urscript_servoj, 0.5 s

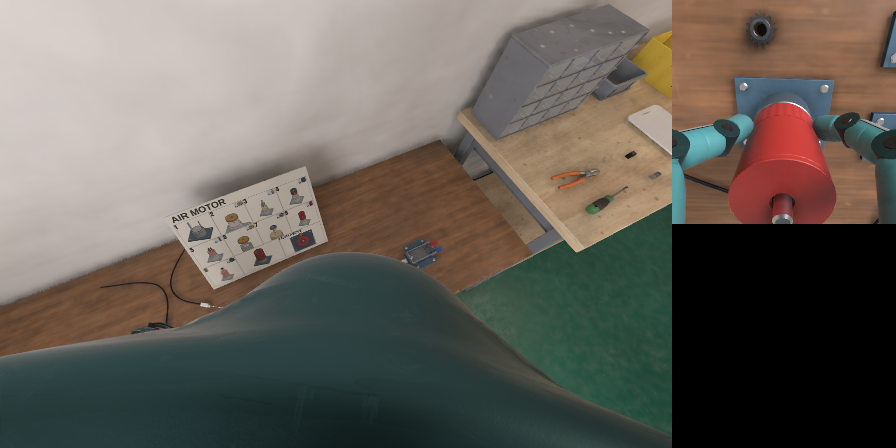R joints -92 28 40 -2 -107 -3, 75 348 67, 0 0 -100, -8 100 0, 53, tips 0 -36 152, 30 17 152, -30 17 152. Torso joints 843. Base. Camera 91 10 957, 44 6 -90, 14 -99 0
servoj([-1.5995, 0.4817, 0.6960, -0.0389, -1.8716, -0.0490])
rq_move(163)
set_thumb([0.000, -0.036, 0.152])
set_index([0.030, 0.017, 0.152])
set_middle([-0.030, 0.017, 0.152])
set_torso([0.843])
set_base([0.000, 0.000, 0.0000])

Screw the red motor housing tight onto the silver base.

servoj([-1.5302, 0.4628, 0.7272, 0.1803, -1.8641, 0.2630])
rq_move(189)
set_thumb([0.000, -0.027, 0.150])
set_index([0.017, 0.014, 0.149])
set_middle([-0.017, 0.014, 0.149])
set_base([0.000, 0.000, 0.0001])
